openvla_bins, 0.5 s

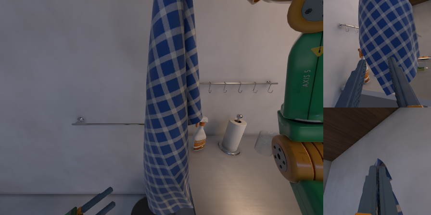R 36 -292 141, -60 -79 12, 59 -34 73, 2. L -172 301 356, 81 -50 29, 51 38 -77, 37. Head 0 25. Camera 1536, 0 -91 -42

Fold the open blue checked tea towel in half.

128 128 128 128 128 128 0 128 128 128 128 128 128 118 128 128
